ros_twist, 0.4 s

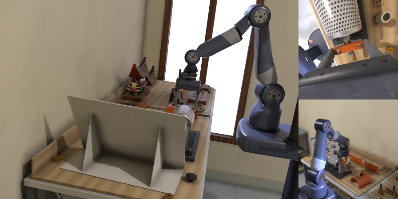R 437 127 163, 0 17 -98, 100 0 0, 83. Base. Camera 321 1685 634, 18 -94 -28, -97 -21 9

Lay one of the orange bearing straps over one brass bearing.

twist: {linear: {x: 0.000, y: 0.007, z: -0.001}, angular: {x: 0.00, y: 0.00, z: 0.00}}
gripper: {position: 0.073}
cmd_vel: {linear: {x: 0.000, y: 0.000}, angular: {z: 0.000}}
